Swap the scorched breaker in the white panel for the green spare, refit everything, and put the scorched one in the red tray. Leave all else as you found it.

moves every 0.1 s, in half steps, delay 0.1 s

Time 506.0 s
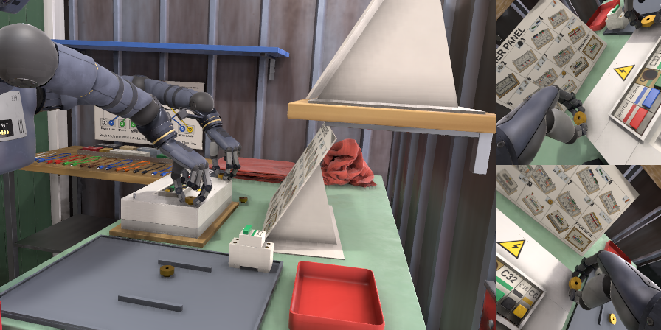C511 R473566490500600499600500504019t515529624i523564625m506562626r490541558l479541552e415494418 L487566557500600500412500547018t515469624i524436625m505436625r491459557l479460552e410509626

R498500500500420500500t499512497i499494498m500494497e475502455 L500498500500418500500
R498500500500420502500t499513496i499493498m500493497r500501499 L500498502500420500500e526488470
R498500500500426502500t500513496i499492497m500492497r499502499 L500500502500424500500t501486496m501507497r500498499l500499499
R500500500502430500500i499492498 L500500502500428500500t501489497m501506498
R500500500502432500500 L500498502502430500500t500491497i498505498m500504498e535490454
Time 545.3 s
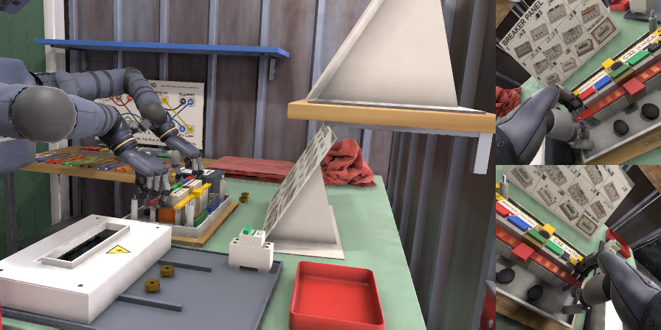C511 R449573501504600499598496479011t515535624i524561625m507560625r491540561l480539555e421516426 L461573558504600499402504521010t515465623i523439625m506439625r490460561l479460555e400504633

R500498500 Lt502481493i499511497m499512495r500499497l500500498
R500496500t502518494i498492498m499491496r500501497l500500498 L498498500t502482493i499510497m499511495l500500498
Rt502517494i498493498m499492496l500501498 L498496500t502484494r500499497l500500498
R500492500t501515495i499494498 L498492500t501486495i498509497m499510496l500499498
R500484500t501514496i499495498m499493497r499501499 L498486500t501487495i498508497m499509496r500499498
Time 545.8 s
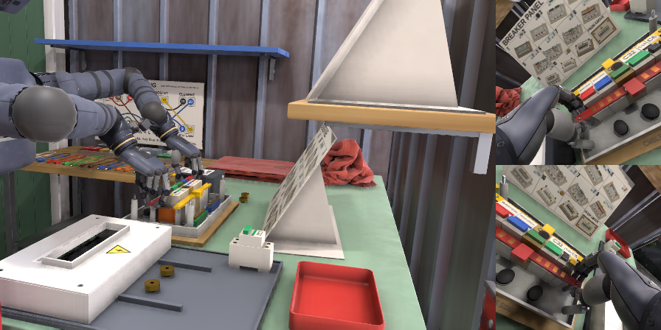C511 R449572501504600499598496479011t515534624i523560625m507560625r491541557l479540552e421516426 L462572558504600499402504521011t515465624i524439625m506439626r490459557l478460552e399504633

R500472500t501513496m499494497r499501499l500501499 L498472500t501488496
R498464500t501512496i499496498e500474498 L498462500i499507498m500508497r500498499l500499499
R498454500r500501499e498468498 L500452500t501484494i499508497m500509496e490480505
R500448498t501513496l500501500e498470500 L500448498t502481493
R498460498t502516494i499493498m500492496e498482498 L500460498i499509497m500510496
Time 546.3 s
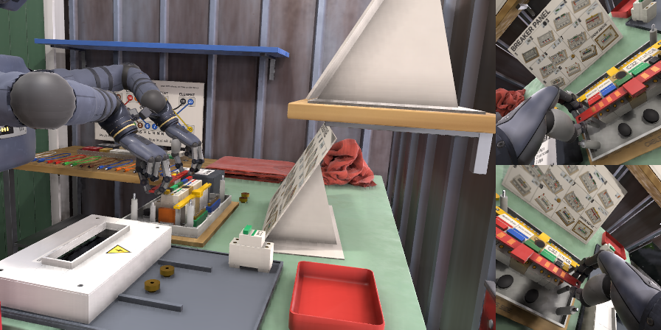C511 R449562501504600499598496479011t515534624i523561625m506561625r490542556l478541551e421510426 L461562558504600499402504521011t515466624i523440625m506440625r490457556l478458551e398500634

R500468498t502519493i499492498m500490496e498482500 L502468498
R500488500t502520493i499491498e498490498 L500486500t501481493
Ri499491497r500501500e500498502
Lt501482494
Rt502517494i499492497
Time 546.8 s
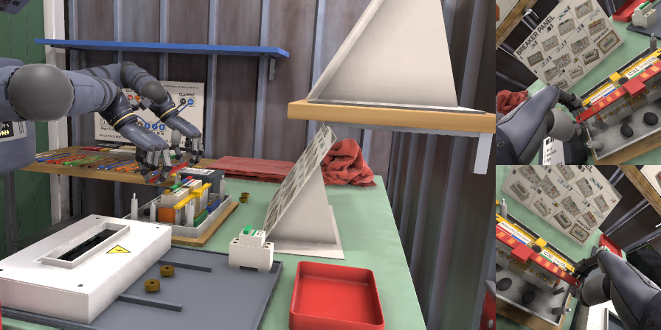C511 R449558501504600499598496479011t515535624i523561625m507561625r490543556l478542551e421507425 L462558558504600499402504521011t515466624i524440625m507440625r490457556l478458551e397498634

Rt502516494i499493497m499491496 Lt501484495i498508498m499509496
R498498500t502515495i499494498m499492497
R498498492t502514495 L498500492t501486496i499507498m499508497
R493500480t502515495 L493500480t501487496i499506498m499507497
R487500455i499493498 L485500457t501489496i500505498
R480500429 L478498429t501490497i499504498m499506497
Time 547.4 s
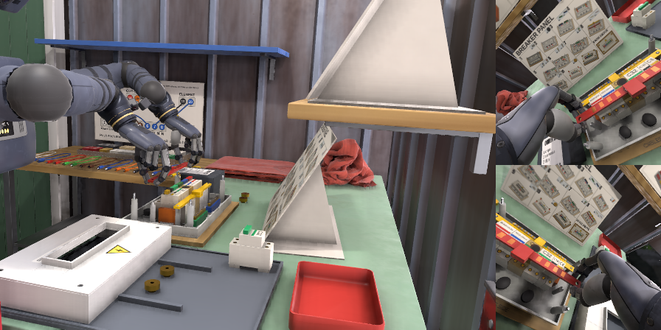C511 R448558498504600499598496479011t515535624i524561625m506561625r490543556l478542551e419508421 L460558555504600499402504521011t515467624i523440625m506440626r490457556l478458551e400498632

R472500407e451496409 L472498407t501491498m500505498
R468500396e436496400 L470500396t501488497m500506498e572474424
R466500392e422502396 L468500392t501485495i499506498m500507497e573472410
R466500392t501514495i499494498e410506397 L466500392e568474402
R465500390e396508402 L466500392i499507498m499508496e562480396
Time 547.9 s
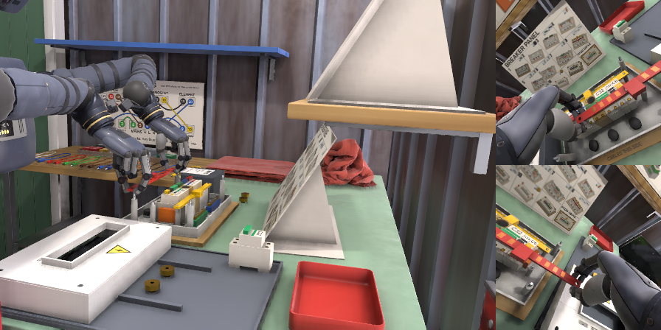C511 R441559472504600499598495479011t515535624i524561625m506561625r490543556l478542551e401508395 L453558529504600499402504521011t515466624i523440625m507440626r490457556l478458551e418491611

R468498392e382508409 L468498392t501487496e555484389
R469500390e371510420 L468500392m499508497e547488385
R473500389 L466502392e537492382
R475500389 L466500392e527494378
R471502389 L466500392e519500383
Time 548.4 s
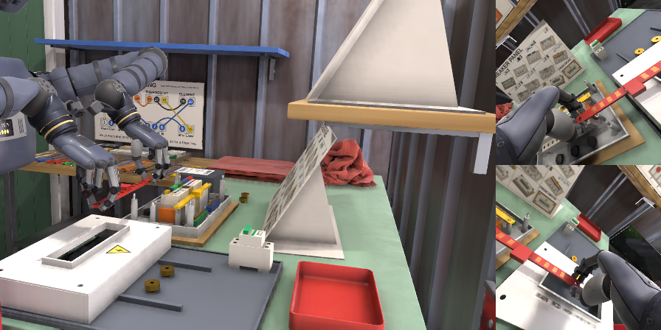C511 R433559443504600499598496479011t515535624i524561625m506561626r490543556l478542551e367512374 L445559500504600499402504521011t515466624i523440625m506440626r490457556l478458551e430488580

R466508392500502500500 L468508394500502500500t500488496i500506498m500507497e511506385
R460518398 L468518398e505516389
R463530412 L473530411e500524402
R472540432 L478540429t500489497i499505499e503548424
R483544453 L487544453e509568453
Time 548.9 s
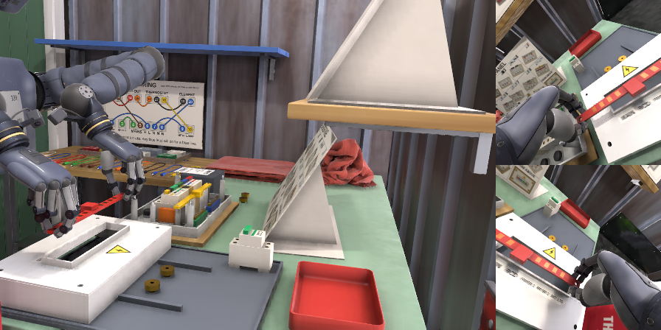C511 R424563417504600499598496478011t515535624i524561625m506561626r490543556l478542551e333516372 L437563473504600500402504522011t515467624i524440625m506441626r490457556l478458551e432494552

R495538476 L495540476e511570479
R498528492 L498530492t500490497i499504499m500506498e508554494
R500516498 L498518498t500491497i499503499m500505498e506538504
R500508500 Lt500492498e504524506
R498502500i499493498m500491496 L500502500t500493498i500503499m500504498
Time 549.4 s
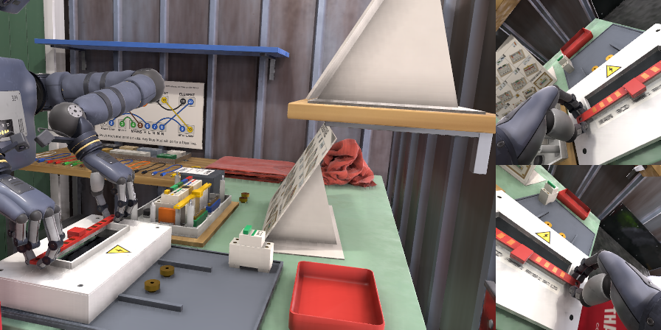C511 R423571412504600499598496478011t515535624i524561625m506561626r490543556l478542551e330516372 L435571468504600499402504522012t515467624i524440626m506440626r490457556l478458551e434507550

R498502500t501507498i499496499m500495498 L500504500t500496499i500502499m500502499
Rt500499500i500499500m499500500 Lt500499500i501500500m500500501
Rt500498500i500502500m500502500 Lt500501500i500498500m500499500
Rt500497500i500503500m500503500 Lt500503500i500497500m500497500
Rt500497500i500504500m500504500 Lt500504500i499496500m500496499
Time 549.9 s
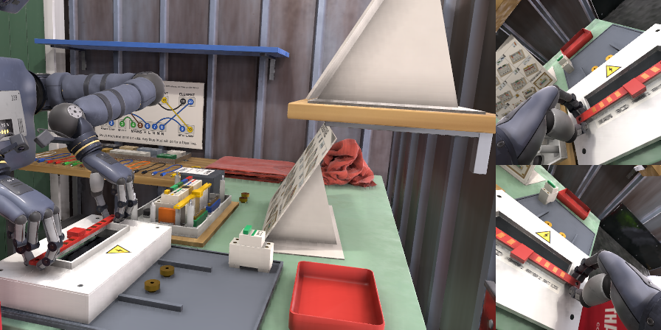C511 R423571412504600499598496478015t515533624i524562625m506562626r490543556l478542551e330516372 L435571468504600499402504522015t515468624i524439625m507439626r490457556l478458551e434508550

Rt500495500i500505500m500505500r500499502l500499501 Lt500506500i500494500m500493500r500501502l500501501
Rt500495500i500503500r500500504l500500503 L500498502t500504500m500495500r500503503l501503503
Rr500499504l500499503 Lt500502500m500497500r500502506l500501504
Rl501498506 Lr500501504l501501503
R502500500r500497504 Ll501500506
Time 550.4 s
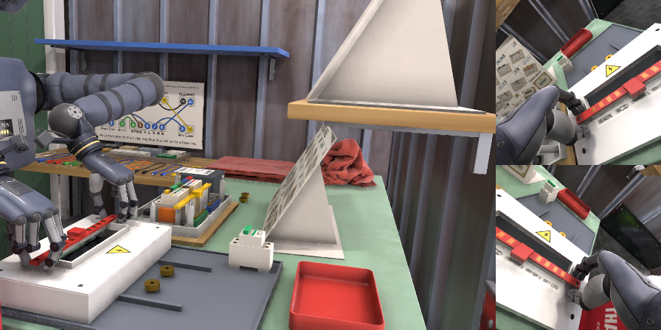C511 R423572412504600499598496478025t515527624i524567625m506568626r490542560l478541554e330516372 L435571468504600499402504522026t515474624i524432625m507433626r490460560l478460554e434508550

Rr500498504l500500503 Lr500500502
Rr500499504l500500502 Lr500500502
Rr500500502 Lr500500502
Rr500500502 Lr500500502
Lr500500502
R500494500 L500496500r500500502
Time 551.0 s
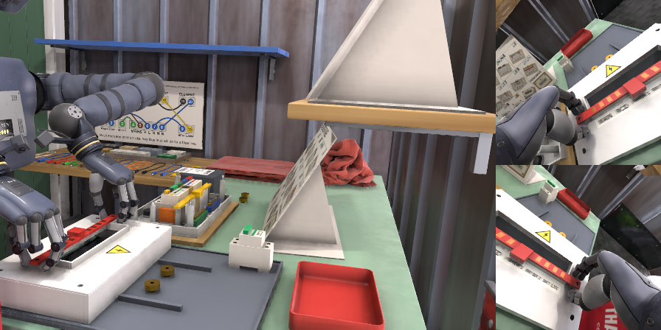C511 R423572412504600499598496478026t515527624i524567625m506568626r490540566l478539559e330516372 L435571468504600499402504522027t515474624i524432625m507433626r490460565l479461559e434508550

R500488500 L500490500e502506506
R500474504 L500476504e503508510
R503458510 L503460510e503502516
R514450527 L514450525
R525450551 L525450547
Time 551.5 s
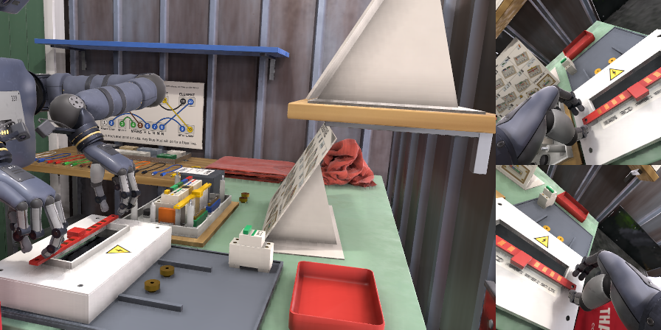C511 R424564414504600499597495478026t515527624i524567625m506568626r490540566l478539559e332516372 L436564471504600499403504522027t515474624i524432625m507433626r490460566l479461559e435507554

R536462574 L536460570
R545476589 L545476587
R550488599 L550490597e496494608
R550496601 L550498599e489496611
R550500599e638482538 L548500597e482502609
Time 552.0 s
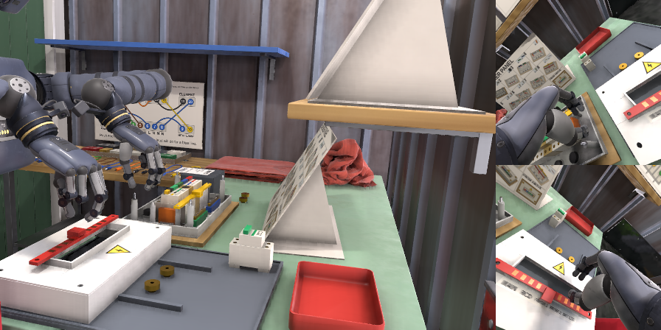C511 R435558437504600499598496478026t515527624i524567625m506568626r490540566l478539559e366512374 L448558493504600499402504522027t515474624i524432625m507433626r490460566l479461559e434504579

R548502599e633482552 L548500597e474502610
R548500599 L548500599e466502606
R550500601 L548500601
R550500601 L548500599500498500500
R550500601 L550500597
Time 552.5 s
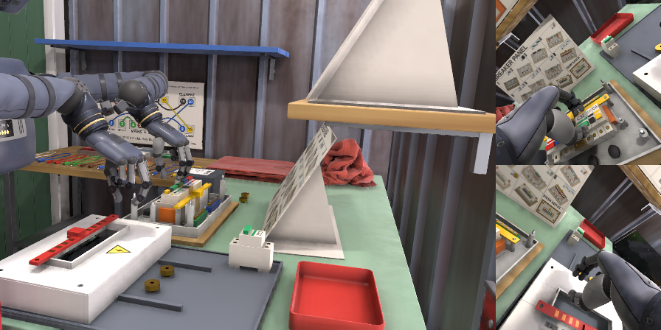C511 R448558464504600499597496478026t515527624i524567625m506568626r490540566l478539559e398509392 L460558520504600499402504521027t515474624i524432625m507433626r490460566l479461559e425506607

R548500599e583492589 L550502597e451508579
R548500599e574492592 L550502599e446506575
R548500597e563496590 L548500597e448504563
R546502593e553500589 L546500591
R539500576 L539498576
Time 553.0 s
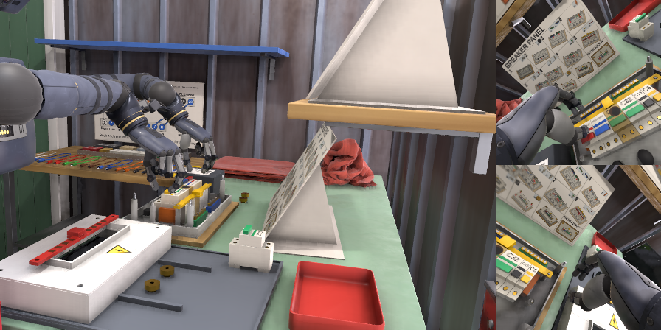C511 R461558490504600499598496478026t515527624i524567625m506568626r490540566l478539559e417508417 L473558546504600499402504521027t515474624i524432625m507433626r490460566l479461559e411508624

R527500552 L525500553
R516500529 L514500529
hold
L502498502
hold
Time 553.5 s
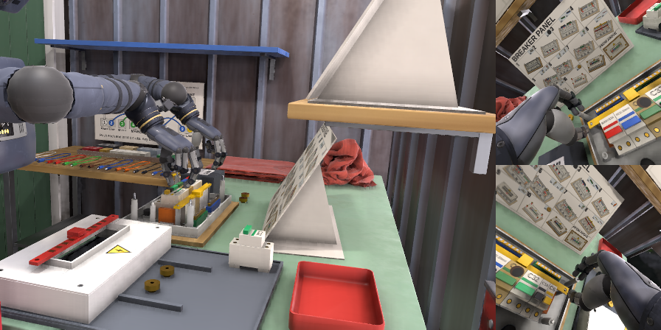C511 R465558498504600499598496478026t515527624i524567625m506568626r490540566l478539559e421508425 L477558554504600499402504521027t515474624i524432625m507433626r490460566l479461559e407509628

R500500500500498500500
hold
hold
R500508500 L500510498
R500520500 L500522498
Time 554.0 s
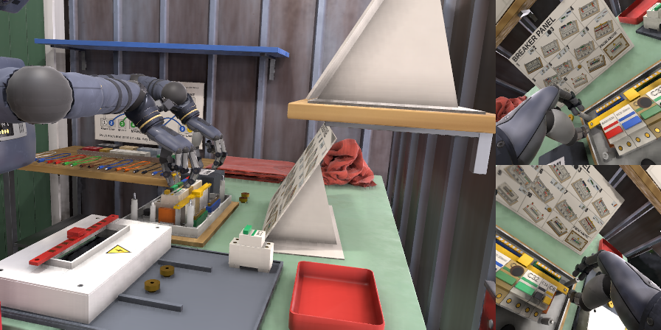C511 R465559498504600499598496479026t515527624i524567625m506568626r490540566l478539559e421509424 L477559554504600499402504521027t515474624i524432625m507433626r490460566l479461559e407509628

R500538500 L500540500
R500552500 L500550500
R500552500 L500552500
R500544500e502518504 L500544500
R500528500 L500528500
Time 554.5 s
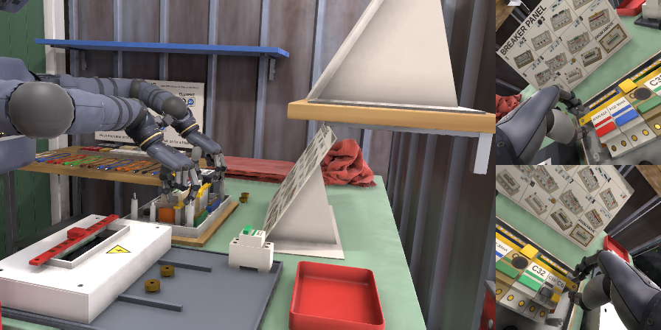C511 R465571498504600499598496479026t515527624i524567625m506568626r490540566l478539559e421515425 L477571553504600499402504521027t515474624i524432625m507432626r490460566l479461559e408514628

R498516500 L498514500
R498506500500502500500 L500504500
hold
L500500500
Rt500503500i500497500m500495499 Lt500495500i500504500m500505500
Rt500504500i500496500m500494499 Li500505500m500506500
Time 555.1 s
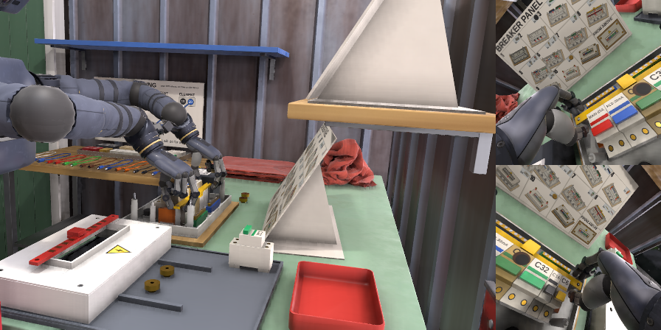C511 R465573498504600499598496478026t515527624i524567625m506568626r490540566l478539559e421516425 L477573554504600499402504521026t515474624i524432625m507433626r490460566l479461559e408515627

Ri500496500 Lt500495500i500505500m500506500
Rt500504500i500496500m500496500 Lt500496500i500505500m500505500
Ri500496500m500497500 Lt500496499i499502500m500503499
Rt500503500 Lt502486495i499507497m499508496r500500498l500500498
Rt500505499i500498499 Lt502479492i498510496m499511494r500500497
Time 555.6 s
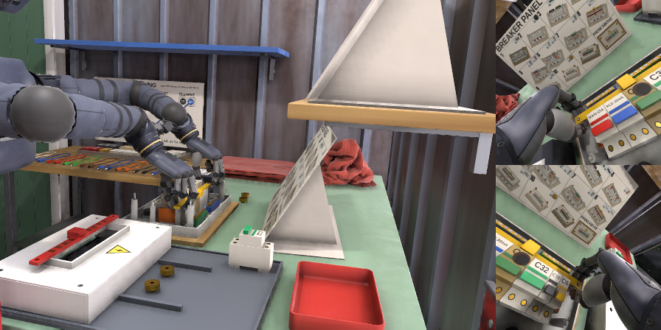C511 R465573498504600499598496478014t515532624i524561625m506561625r490540566l478539559e421516425 L477573553504600499402504521013t515467624i524439625m506439626r490460566l479460559e408515627

Rt502519493i498491497m500491496r500500498l501500498 Lt502481493m499510495l500500497
Rt504531486i497485494m499485493r500500497 Lt502477490i498511496m499512494r500500497
Rl501500497 Lt503475490i498512496m499513494r500500497l501499498
Rt503528488i498485494m499485493r500500497 Li498513496m499514494l501499498
Rt503526489r500500497l500500498 Lm500514494r500500497l500499498
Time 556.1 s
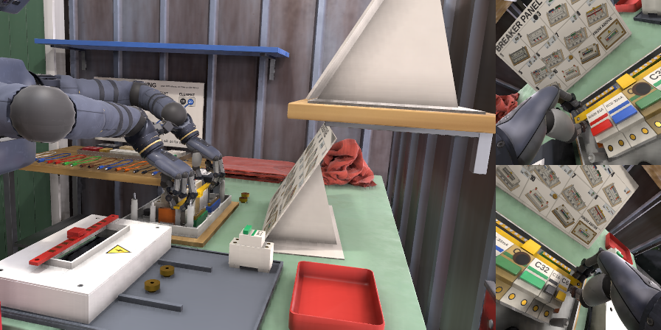C511 R465573498504600499598496478010t515535623i523560625m505560625r490540563l479539557e421516425 L477573553504600499402504521010t515465623i523440625m506440625r490460561l479460556e408515627

Rt503524490i499486495m500487494r500500497l500500498 Lt502477490i498512495m500513494l500500498
Rt502521492i499489496m500489495r500500497l500500498 Lt502481492i499509496m500511495r500499497l500500498
R500498500t502519493i499490497m500490496r500500497l500501498 Lt501483494i499508497m499509496l500500498
R500494500t502518494i498491497m500491496l500501498 L498496500t501485495i499507498l500499498
R500490500t502516494i498492497r500501498l500501498 L498490500r499499498
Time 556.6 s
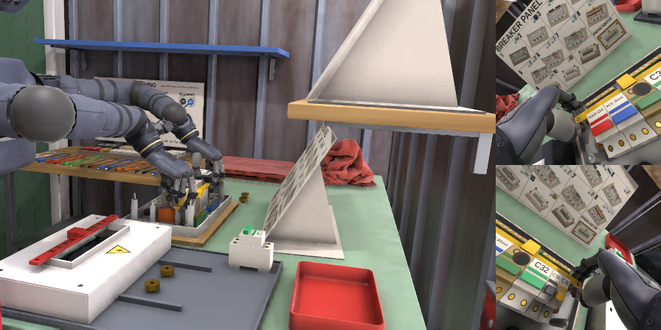C511 R465573498504600499598496478011t515534624i524560625m506560625r491540559l479540553e421516425 L477573553504600499402504521011t515466623i524440625m506440625r491459558l479459552e408515627

R500486500t501515495m500492497l500501498 L500484500m500509496l500499499
R498472500t501514495i499493498m500493497 L498472500r499499499
R498464500t501515495r499501499l500501499e502492498 L498464500e496480502
R500454500m500492496e498472496 L500454500e496478504
R500450498i499492497r499501499 L502450498500502500500e500478498
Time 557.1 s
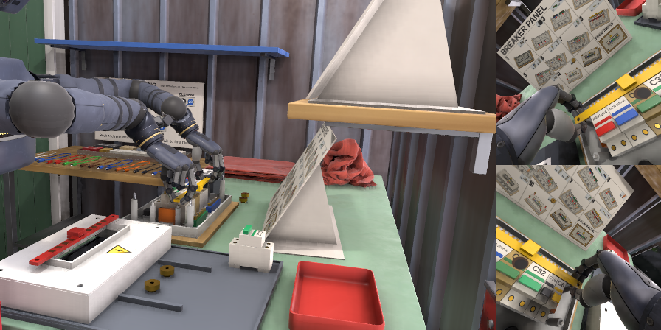C511 R465566498504600499598496478011t515534624i524560625m506560625r490541557l478542551e421512425 L477566554504600499402504521011t515466624i523440625m506440625r490458556l478458551e408512628

R500456498r500502499 L500456498
R498472500 L498472500
R500486500 L500486500
Rt502516495
hold
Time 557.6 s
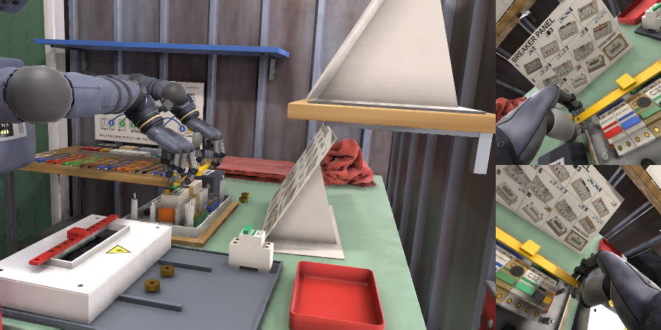C511 R465558498504600499598496478011t515534624i524559625m506560625r490543556l478542551e421508425 L477558553504600499403504522011t515466624i523440625m506440625r490458556l478458551e407509628

hold
R495500488 L495500488
R488500475 L488500475
R481500451 L481500451
R474500429 L474500431
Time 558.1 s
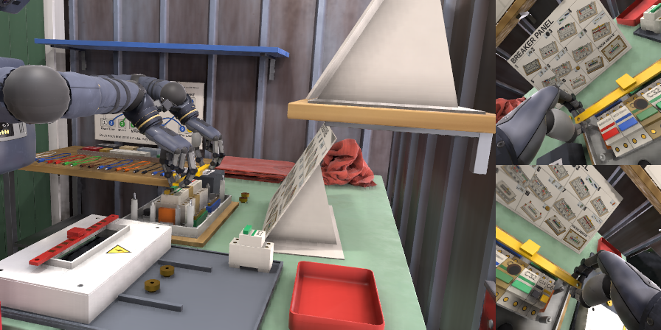C511 R463558495504600499598496478011t515533624i524559625m506560625r490543556l478542551e419509419 L476558550504600499403505522011t515466624i523440625m506440625r490458556l478458551e410509625

R467500412e453498417 L467498412e547488447
R464500404e443498411 L464498404
R462500402e432502408 L462500402
R462500402e425504412 L462502402
R462500402e417500419 L462500402
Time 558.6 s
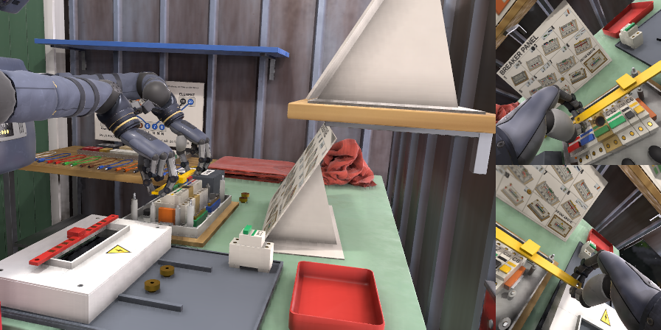C511 R455558471504600499598495478011t516533624i524559625m506560625r490543556l478542551e403509396 L467558526504600499403504522011t515466624i523440625m506440625r490458556l478458551e423506609

R464500402 L462500402
R462502402 L462500402
R462500402 L462500402
R462500402 L462500402t500484494r500499500e528494398
R462500402 L462500402e520490397
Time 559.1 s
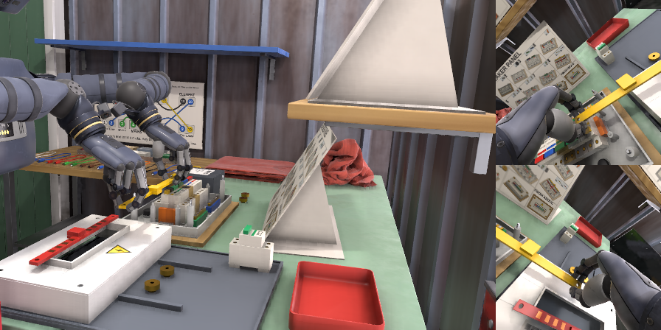C511 R445559444504600499598496478011t515533624i524559625m506560625r490543556l478542551e376511378 L457559500504600499403504522011t515466624i523440625m506440625r490458556l478458551e433506584

R462504402 L462502404e514498399
R462508404 L464508406e508508401
R467516410 L467518410e502510404
R469530418 L469530420t501483494i499508497e497516410
R476538435 L476538435e494520428
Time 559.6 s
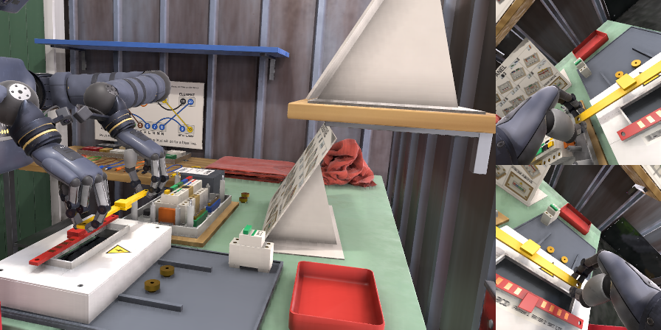C511 R436561419504600499598496478011t516533624i524559625m506560625r490543556l478542551e347514371 L448561474504600499403504522011t514466624i523440625m506440625r490457556l478458551e435507558

R483542453 L483544455
R490538475 L491540477
R495530490 L495528490t501482494m499510496e501534490
R498520498 L498520498e502532498
R500510500 L500512502e500526502
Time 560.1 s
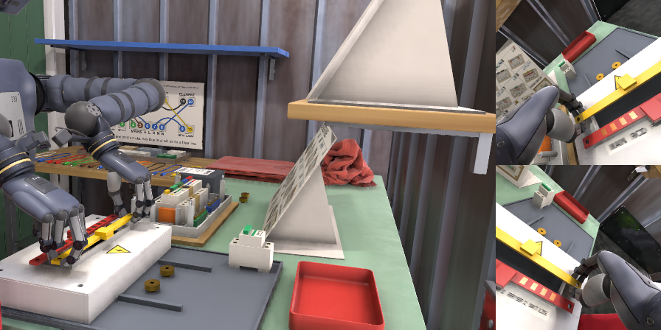C511 R433571410504600499598496478011t516533624i524559625m506560625r490543556l478542551e340515371 L445571465504600499403504522011t514466624i524440625m506440625r490457556l478458551e435514551

L500506500e500516502
Rt500512496i499495498m500495498 Lt500487496i499506498m500507497
Rt500504499i500498500m500498500 Lt500495499i500502500m500502499
Rt500499500i500501500m500501500 Lt500501500i500499500m500499500
Rt500498500i500502500m500502500 L500500502t500502500i500498500m500498500
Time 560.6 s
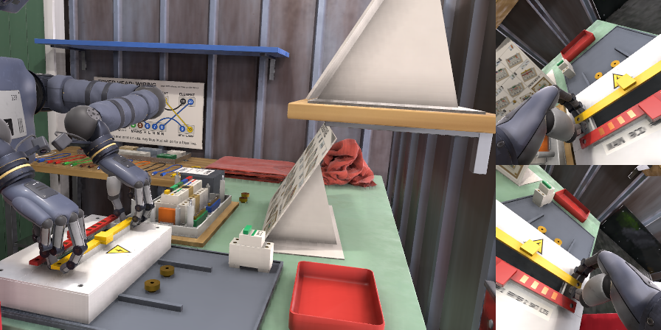C511 R433572410504600499598496478012t515533624i524560625m507560625r490543556l478542551e340515371 L445572465504600499403505522012t514467624i524439625m506439626r490457556l478458551e435516551

Rt500497500i500503500m500503500 Lt500503500i500497500m500497500
Rt500496500i500504500m500504500 Lt500504500i500496500m500496500
Rt500495500i500504500m500505500r500498504l500498504 Lt500505500i500496500m500495500r500501502l501502502
Ri500504500r500499504l500499503 Li500497500r500502506l500501503
Rr500498507l501498506 Lt501502500r500501504l501502506
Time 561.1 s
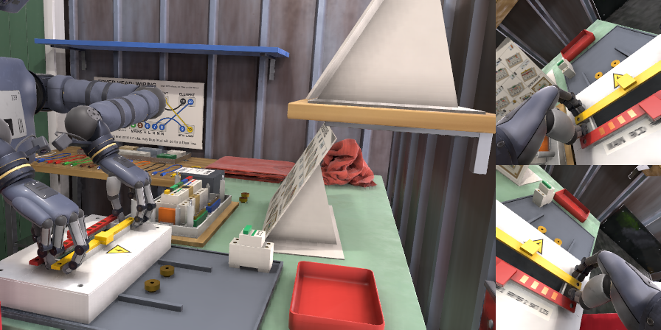C511 R433572410504600499598496478023t515528624i524565625m507566625r490542558l478541553e340515371 L445572466504600499403504522023t514472624i524434625m506434626r490458557l479459552e435516551

Rl500500503 Lt501501500i500499500r500501503
Rr500500503l500500503 Lr500500502l500500503
Rr500500502l500500502 Ll500500502
Rr500500502 Lr500500502l500500502
Lr500500502
Rr500500502l501500501 Lr500500502
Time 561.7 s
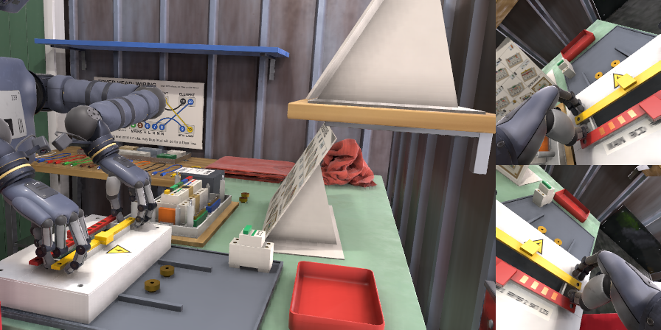C511 R433572410504600499598496478025t515527624i524567625m507567625r490541565l478540558e340515371 L445572466504600499403504522025t515473624i524433625m506433626r490459564l478461559e435516551

L500498500r500500502
R500494500 L500492500
R500484502t499499501l500499501 L500482502
R500466508t500499500 L500466508
R503452518t500499500i500501500m500502500 L503452518
R512448541 L507448544
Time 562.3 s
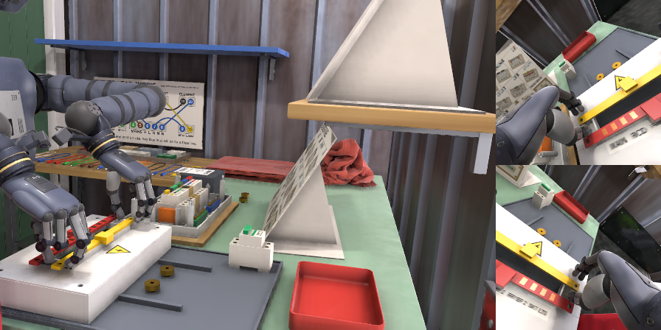C511 R433567411504600499598496478026t515526624i524567625m507567625r490541566l479539560e341515371 L445567466504600499403505522025t515473624i524433625m506433626r490459565l478461559e435513553

R520454567t500498500i500503500m500503500 L512454571r500501501
R526466593 L518468593500500502500e503476590
R528478605500500502500t500497500i499503500m500503500e617486515 L518482605
R530490608e626482525 L519490611
R530494608t500497500i500503500m500503500e628480538 L517494611500500502500
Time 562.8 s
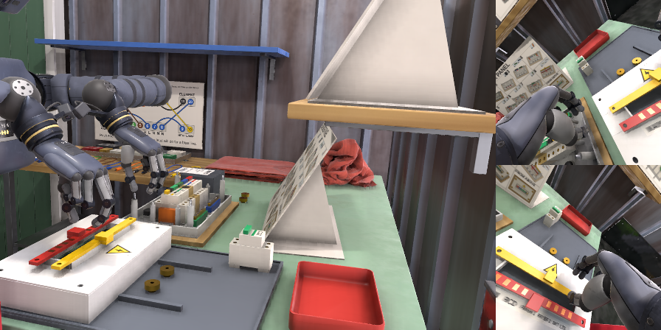C511 R439558432503600499598496478033t515523624i524571625m507571625r490541566l479539560e366512374 L449558488504600499403504522025t515473624i524433625m506433626r490460566l478461559e435508578

R528498609500500502500e627484551 L517498611
R528498609t500497500i500503500m500502500e622486561 L519498611502500502500
R528498609e614484571 L519498611502500502500
R529498610t500497500i500503500m500503500 L519498611
R529496610i500502500 L519496611500500502500
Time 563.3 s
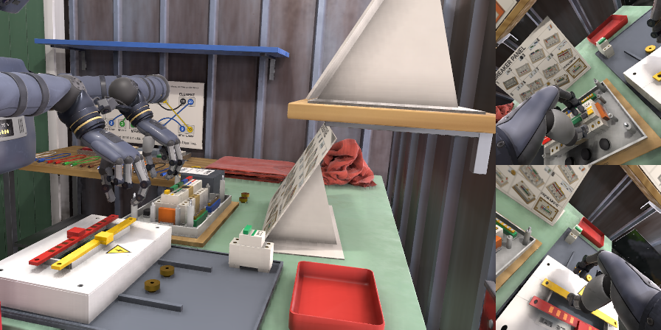C511 R446557461502600499598497478040t515520624i524574625m507574625r490541566l479539560e398508392 L453557518503600499402503522025t515473624i524433625m506433626r490460566l478461559e424509608

R529498610502500502500t500497500i500503500m500503500 L517498613
R530498608e576492594 L517498611
R530498608t500497500i500503500m500503500e566488598 L519498611
R528496607 L519498611500500502500
R528498607500500500500t500497500i500503500m500503500 L517498611e414502563
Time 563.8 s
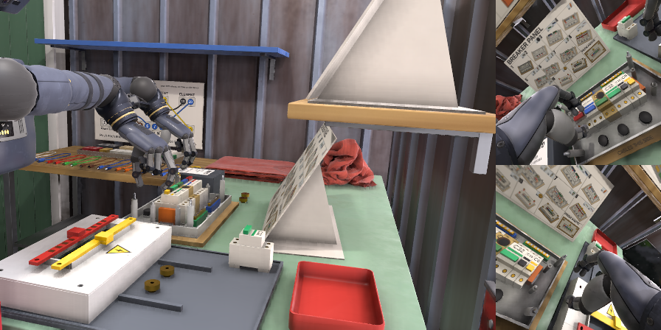C511 R454557490501600500598499478047t515516624i524578625m507578625r490541566l479539560e418506418 L458557548502600499402502522025t515473624i524433625m506433626r490460566l478461559e402512632

R528498608 L519498609
R528498607t501497500i500502500m500502500 L519498609
R528498603500500500500 L516498607502498502500
R526496595t500498500i500502500m500502500e516500597 L516496599
R520498573502498500500i500501500e506494570 L513498575
